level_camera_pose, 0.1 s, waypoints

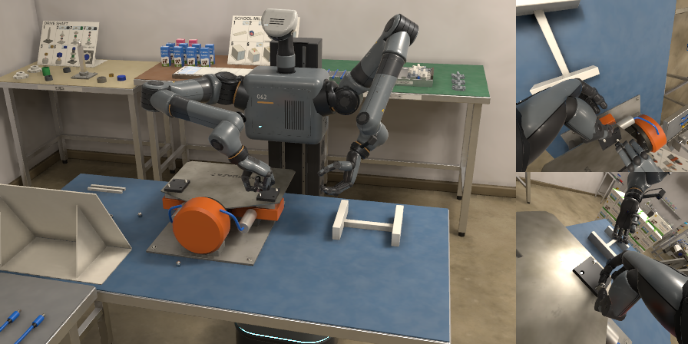R -21 857 1727, -1 100 2, 100 2 -1, 2, tips 17 33 107, 25 57 108, 6 45 64, -13 42 57. L 181 818 1716, -96 14 -23, -19 -96 21, 34, tips 17 -22 124, 26 -72 125, 6 -72 124, -15 -72 121. Base. Camera 990, -1 41 91, 100 3 0
R495714682499600502600502499002t500500500i500500500m500500500r500500500 L545705679404514477481404521034t500500500i500500500m500500500r500500500 B500500500

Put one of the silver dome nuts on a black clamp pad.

R496715682499600502600501499000t501505498i500494497r500499501 L545704679404514477481404521034t500499499 B501500500
